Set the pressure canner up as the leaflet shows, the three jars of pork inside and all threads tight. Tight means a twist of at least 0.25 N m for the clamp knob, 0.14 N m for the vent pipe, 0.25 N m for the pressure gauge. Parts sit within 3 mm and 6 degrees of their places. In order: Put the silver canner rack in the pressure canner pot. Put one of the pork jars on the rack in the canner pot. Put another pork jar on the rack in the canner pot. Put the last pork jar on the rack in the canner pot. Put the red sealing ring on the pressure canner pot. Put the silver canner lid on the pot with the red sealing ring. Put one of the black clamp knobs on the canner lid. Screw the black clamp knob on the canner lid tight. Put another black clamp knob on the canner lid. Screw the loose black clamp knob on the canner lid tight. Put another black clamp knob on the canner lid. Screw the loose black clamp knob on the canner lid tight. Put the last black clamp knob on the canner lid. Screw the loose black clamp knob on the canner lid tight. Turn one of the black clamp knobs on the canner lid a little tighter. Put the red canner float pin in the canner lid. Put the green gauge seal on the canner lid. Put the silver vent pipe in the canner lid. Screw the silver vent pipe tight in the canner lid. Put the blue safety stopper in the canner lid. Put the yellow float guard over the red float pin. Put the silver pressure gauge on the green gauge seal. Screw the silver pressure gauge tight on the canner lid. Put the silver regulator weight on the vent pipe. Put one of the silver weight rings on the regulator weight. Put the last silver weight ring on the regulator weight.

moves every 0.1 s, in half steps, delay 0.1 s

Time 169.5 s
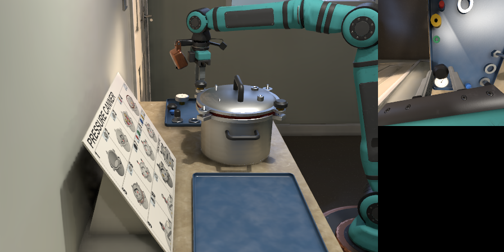C524 R512623630500600501526501403037

hold
hold
R516484479500492500500
R530470458500484500500
R548452430500472500500
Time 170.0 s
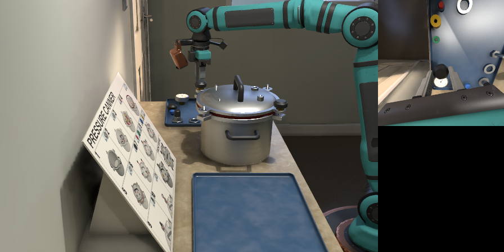C524 R513622628500600500529500404037

R561438408500462500500
R573430396498456499500
R580426385498452499500
R583422380498450499500
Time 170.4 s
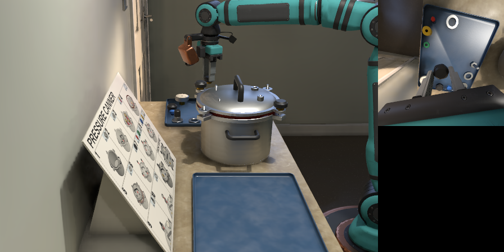C524 R523613614500600501548501412037

R583420377500450500500
R583420375500450500500
R587420378500450500500
R587422377498450499500
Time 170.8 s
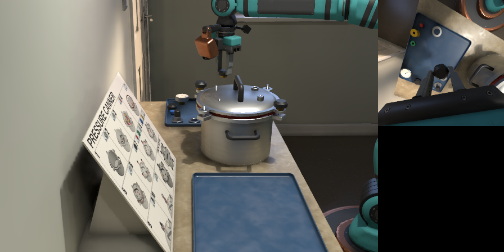C524 R535602596499600501569501427037

R587422379499450499500
R587424379499450499500
R586426381499450498500
R586430380497450500500
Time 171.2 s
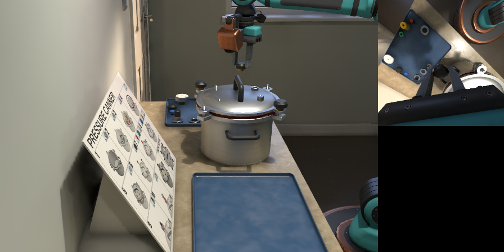C524 R547591578500600501585501448037

R588438383497452499500
R577464394497456499500
R565492410500462500500
R544522436500472500500
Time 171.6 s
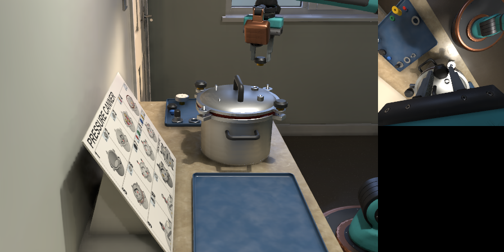C524 R559584562499600500595501469037

R527538460500480500500
R514534482
R506522492
hold
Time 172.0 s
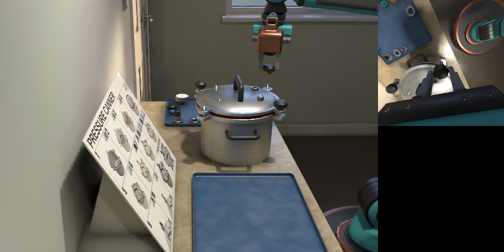C524 R562589557499600501597501477037

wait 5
R502498502
hold
hold
R502516500
R502532500
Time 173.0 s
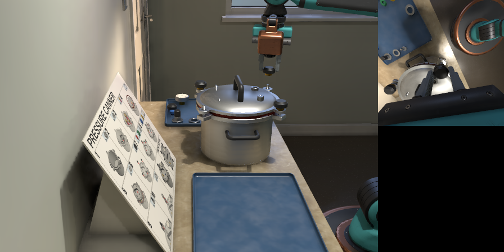C524 R562590557499600500597501478037

R504542499
R504542499498498500500
R504534499
R502526500
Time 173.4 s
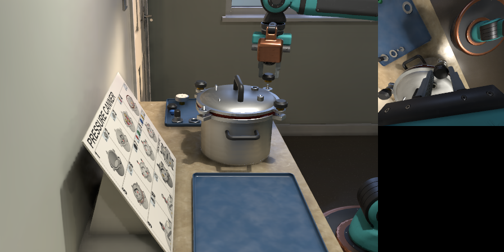C524 R562596557500600500598500478037

R502520500500500500500
R502516500
R502512500
R502506500500508500500
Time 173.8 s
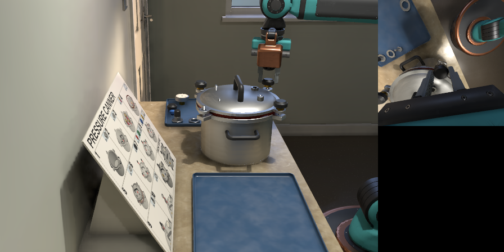C524 R562599556500600500598500478037

R504504499500544500500
R504504499500588500500
R504504499500624500500
R504504500500644500500
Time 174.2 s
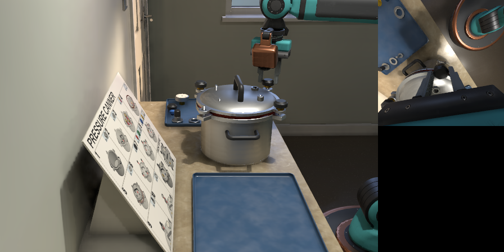C524 R562599556500600500586500448037

R503504501500650500500
R503504500500654500500
R504504501500654500500
R504504502500656500500
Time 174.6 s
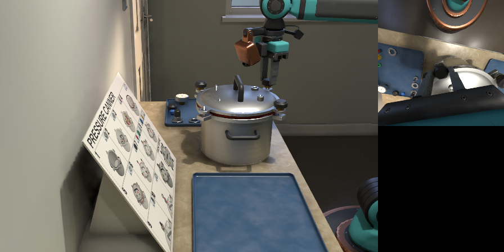C524 R562599556500600500525500403037

R504506501500656500500
R504504502500656500500
R504504501500654500500
R505504502500654500500
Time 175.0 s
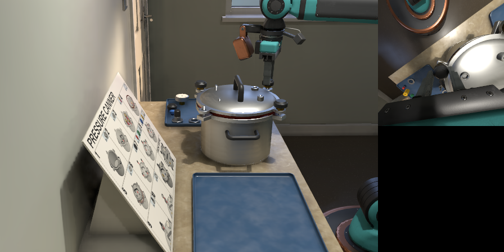C524 R562599557499600500448500414037

R504504502500654500500
R504504502499656499500
R504504501498656499500
R504504502498656499500
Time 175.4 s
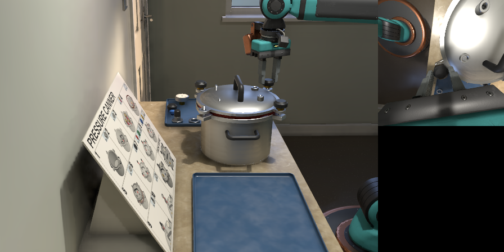C524 R562599557500600500403500477037

R504504501500656500500
R504502500500656500500
R504502499500656500500
R504502500500654500500
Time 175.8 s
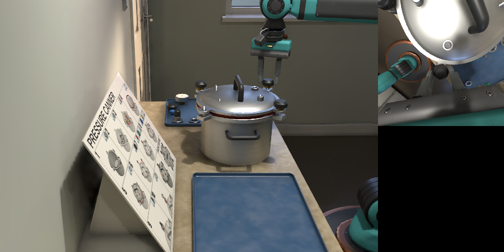C524 R562599557500600500416500554037

R504502500500654500500
R503502500500648500500
R504502501500612500500
hold
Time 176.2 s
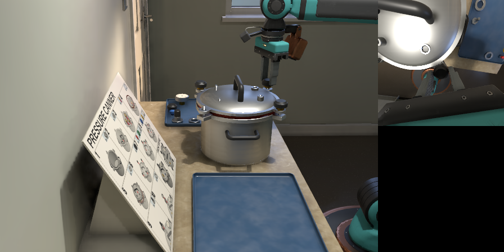C524 R562599557500600500475500597037

hold
hold
hold
hold
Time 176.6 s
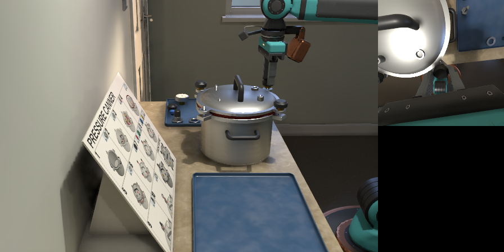C524 R562599557499600500488500599037

R504502500500502498514
R504502500500502498510
hold
R502500500500500500500
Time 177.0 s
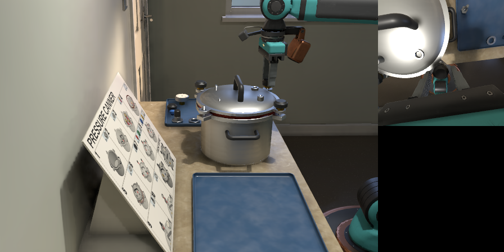C524 R562600557500600500488500599047

hold
R502502500
R502506500500492500500
R502506500500456500500
R502504500500414500500
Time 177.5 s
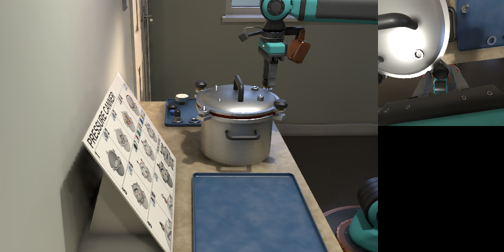C524 R562600557500600500487500599047

R502500500500378500500
R502498499500358500500
R503498499500350500500
R503498500500348500500
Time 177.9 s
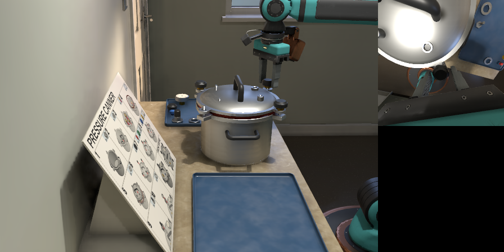C524 R562601557500600500434500575047

R503498500500348500500
R503498501501348502500
R502498499501348502500
R502498500500346502500
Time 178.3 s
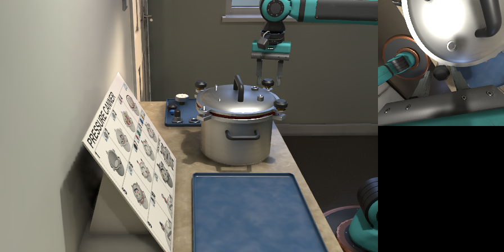C524 R562601557500600500400500506047

R502498500500346500500
R502498500500346500500
R503500499500348500500
R503500500500348500500
